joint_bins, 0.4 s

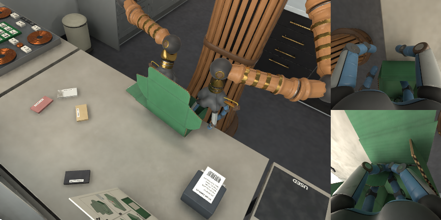R joints 54 55 -111 120 28 -79 -40, 596 -94 21, 41 10 -91, -40 91 -8, 2, tips 0 -12 177, 9 -2 177, -3 10 178, -12 0 178. L joints 50 59 -104 117 53 -96 -70, 538 152 34, 2 8 -100, 77 64 7, 82, tips 0 50 179, 50 0 179, 0 -51 179, -50 0 178. Torso joints 464. Base. Camera 1225 289 871, -56 -29 -78, -57 82 10

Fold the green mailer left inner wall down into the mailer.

128 128 128 128 128 128 128 0 128 128 128 128 128 128 128 128 128 128 128 128 127 127 128 125 129 130 125 106 128 128 128 128 128 128 128 128 128 128 128 129 128 128 128 128
